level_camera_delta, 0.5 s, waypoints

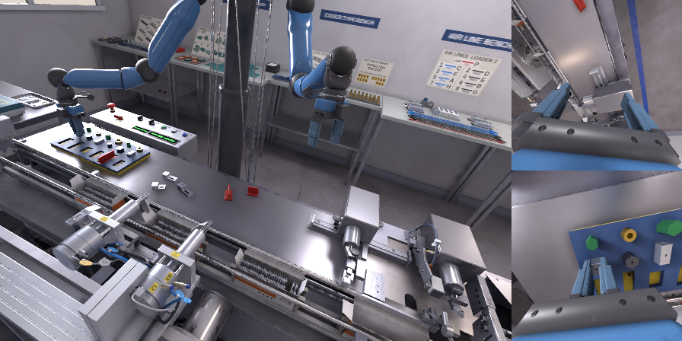R -703 581 977, 4 100 -1, 92 -4 -40, 16. L 253 338 669, 2 98 -21, 82 10 56, 94. Base. Camera 1523, 7 58 81, 99 -12 0

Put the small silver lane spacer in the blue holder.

R501505501499500506484 L500500500 B500500500
